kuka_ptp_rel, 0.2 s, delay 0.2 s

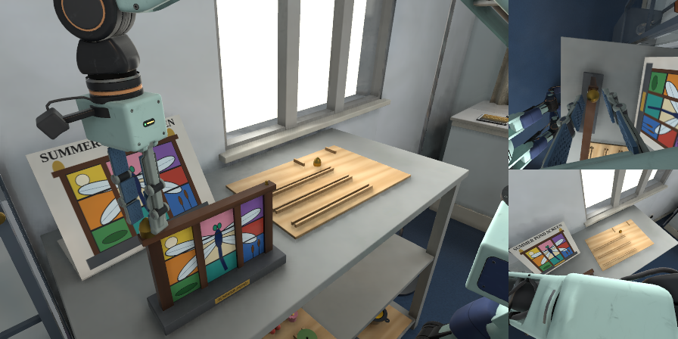R joints -42 45 1 67 -1 68 119, 487 414 227, 0 0 -100, 97 23 0, 40. Torso joints 380. Base. Camera 83 585 504, 62 -63 -46, -72 -69 -3

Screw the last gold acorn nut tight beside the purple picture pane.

PTP_REL {A1 4.96, A2 -4.15, A3 0.98, A4 6.33, A5 -0.74, A6 -2.22, A7 -11.25}
